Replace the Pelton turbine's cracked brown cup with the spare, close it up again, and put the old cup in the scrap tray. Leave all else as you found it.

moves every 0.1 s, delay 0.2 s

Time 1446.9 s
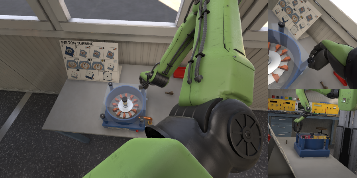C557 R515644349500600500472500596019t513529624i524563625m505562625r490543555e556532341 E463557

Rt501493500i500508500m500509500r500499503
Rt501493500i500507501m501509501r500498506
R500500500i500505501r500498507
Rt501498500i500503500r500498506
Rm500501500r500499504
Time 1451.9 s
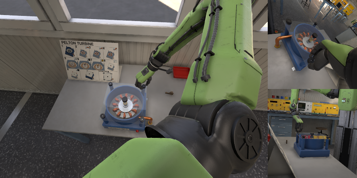C557 R516644348507599509409510459022t515527624i524564626m506565626r490540566e561529338 E463557

R501501500500507501500t501515495i498492497m500493496r500500497
R501500500500511501500t502521492i498489496m500489495
R500500500499513502500t502520493r500500497
R500500500499514502500t503520494i498488497r500500497
R500500500499515502500
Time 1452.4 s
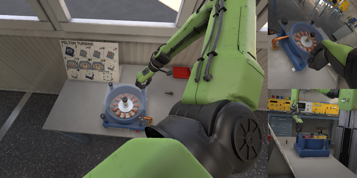C557 R516644348507599507404509472017t514530624i524562625m506563625r490540563e566530337 E463557

R500500500499515503500r500500497
R500500501498515503500
R500500501498516503500t504520493r500501497
R500501501498516503500
R500502501497517503500
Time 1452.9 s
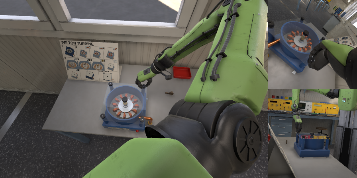C557 R515644348503600503400503500017t514530624i524562626m507563625r490540559e574534333 E463557

R500502501497517503500i498489496r500501499
R500502501498517502500
R501503500500517501500
R500503500501517500500t505521493r500501499
R500502500502517499500
